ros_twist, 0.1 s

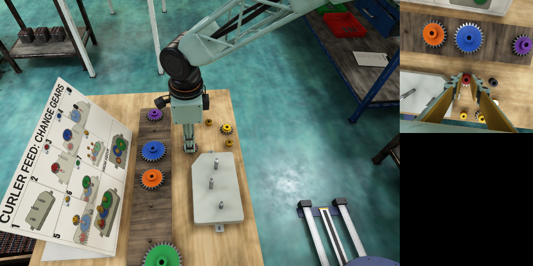R 816 -509 38, 0 0 -100, 0 -100 0, 26. Base. Camera 808 -12 719, -3 -62 -78, -100 6 -1

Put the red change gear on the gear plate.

twist: {linear: {x: -0.001, y: 0.000, z: 0.080}, angular: {x: 0.00, y: 0.00, z: 0.00}}
gripper: {position: 0.018}
cmd_vel: {linear: {x: 0.000, y: 0.000}, angular: {z: 0.00}}
